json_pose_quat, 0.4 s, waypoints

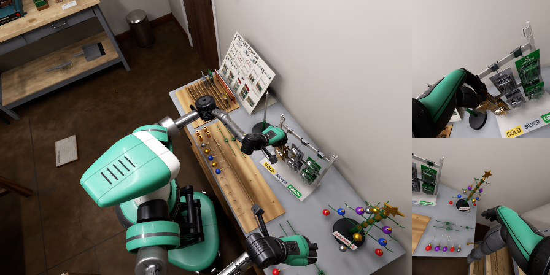R 506 -310 434, 0 0 -100, 100 0 0, 96, tips 15 -12 123, 21 106 124, 4 106 125, -13 107 122, -28 104 102. L 612 119 286, 31 9 -95, -81 -50 -31, 0, tips 15 -42 124, 24 -54 125, 6 -53 125, -10 -43 55, -22 -42 50. Base. Camera 354 -392 1301, -5 51 -86, 98 -12 -13
{"right": {"position": [0.506, -0.310, 0.434], "rotation": [0.001, 0.707, 0.707, 0.001], "gripper": 0.096, "thumb": [0.015, -0.012, 0.123], "index": [0.021, 0.106, 0.124], "middle": [0.004, 0.106, 0.125], "ring": [-0.013, 0.107, 0.122], "little": [-0.028, 0.104, 0.102]}, "left": {"position": [0.612, 0.119, 0.286], "rotation": [0.114, -0.859, 0.485, -0.115], "gripper": 0.000, "thumb": [0.015, -0.042, 0.124], "index": [0.024, -0.054, 0.125], "middle": [0.006, -0.053, 0.125], "ring": [-0.010, -0.043, 0.055], "little": [-0.022, -0.042, 0.050]}, "base": [0.000, 0.000, 0.000]}

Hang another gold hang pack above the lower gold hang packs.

{"right": {"position": [0.506, -0.309, 0.433]}, "left": {"position": [0.620, 0.122, 0.285], "rotation": [0.114, -0.858, 0.486, -0.119], "thumb": [0.015, -0.055, 0.119], "index": [0.023, -0.049, 0.123], "middle": [0.005, -0.044, 0.120], "ring": [-0.011, -0.042, 0.056], "little": [-0.022, -0.041, 0.050]}}
